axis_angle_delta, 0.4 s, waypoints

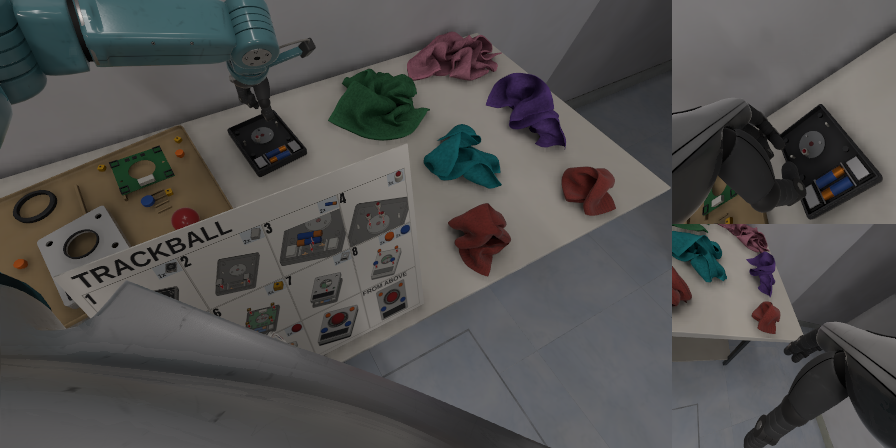R 392 -410 189, 0 0 -100, 100 0 0, 96, tips 15 -12 123, 21 106 124, 4 106 125. L 555 343 121, -3 -10 -99, -52 -85 10, 11, tips 18 -29 106, 17 -66 108, 7 -44 74. Base. Head 20 60. Camera 123 23 568, 47 17 -87, 34 -94 0

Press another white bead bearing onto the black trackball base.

right position: 0.0 0.0 0.0
left position: -2.1 -2.1 -1.5; rotation: -0.93 0.30 -0.20 8.5; thumb: 0.0 0.0 0.0; index: 0.0 0.0 0.0; middle: 0.0 0.0 -0.1
base: 0.0 0.0 0.0
head: -0.1 0.1
